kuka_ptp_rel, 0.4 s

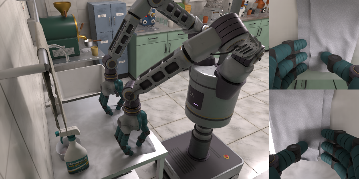R joints -16 54 -25 95 0 34 2, 710 -186 889, -1 0 -100, 100 -3 -1, 35, tips 0 -31 231, 37 31 234, 0 32 234, -37 32 234. L joints 15 55 21 92 -53 49 39, 726 176 889, -2 0 -100, -100 -1 2, 34, tips 0 32 231, 37 -31 234, 0 -31 234, -37 -32 234. Torso joints 177. Camera 1034 856 1695, -36 -78 -52, -91 42 0

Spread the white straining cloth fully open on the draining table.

R: PTP_REL {A1 -0.31, A2 -0.23, A3 -0.12, A4 0.99, A5 -0.30, A6 -0.88, A7 -0.10}
R: GRIP(60.6)
R: SET_thumb({thumb_x 0.0, thumb_y -10.7, thumb_z 0.1})
R: SET_index({index_x 0.0, index_y 9.7, index_z 0.1})
R: SET_middle({middle_x 0.0, middle_y 8.9, middle_z 0.3})
R: SET_ring({ring_x 0.0, ring_y 9.0, ring_z 0.1})
L: PTP_REL {A1 -0.34, A2 -0.50, A3 -0.51, A4 1.07, A5 -0.43, A6 -0.67, A7 1.24}
L: GRIP(59.0)
L: SET_thumb({thumb_x 0.0, thumb_y 9.6, thumb_z -0.5})
L: SET_index({index_x 0.0, index_y -9.1, index_z 0.2})
L: SET_middle({middle_x 0.0, middle_y -8.8, middle_z 0.2})
L: SET_ring({ring_x 0.0, ring_y -7.5, ring_z 0.3})
